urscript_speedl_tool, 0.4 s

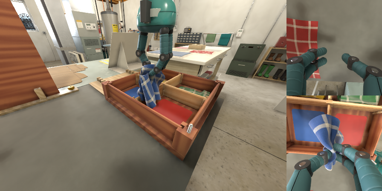R 26 79 266, 0 100 0, 81 0 -58, 0, tips 0 -10 146, 12 6 147, -12 5 147. L -333 134 -35, 0 100 0, 72 0 -69, 30, tips 0 24 145, 12 -23 147, -12 -23 146. Base. Head -45 32. Camera 246, 0 53 85, 100 0 0

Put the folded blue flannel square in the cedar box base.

speedl(in_tool([0.012, -0.073, 0.051, 0.00, 0.00, 0.00]), a=5) # right
rq_move(255) # right
set_thumb([0.000, 0.000, 0.000]) # right
set_index([0.000, 0.000, 0.000]) # right
set_middle([0.000, 0.000, 0.000]) # right
speedl(in_tool([0.000, 0.000, 0.000, 0.00, 0.00, 0.00]), a=5) # left
rq_move(195) # left
set_thumb([0.000, 0.000, 0.000]) # left
set_index([0.000, 0.000, 0.000]) # left
set_middle([0.000, 0.000, 0.000]) # left
set_base([0.000, 0.000, 0.000])
set_head([0.00, 0.00])
